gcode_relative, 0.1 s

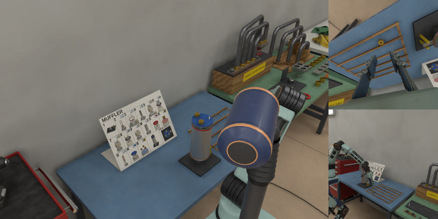R 336 -475 131, 39 -8 -92, 20 98 -1, 42. Base. Camera -304 685 1144, 60 -56 -57, -68 -73 0

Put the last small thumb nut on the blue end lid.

G91 G1 X-0.6 Y-1.8 Z-9.6 A-0.1 B-0.8 C3.0 S41.8
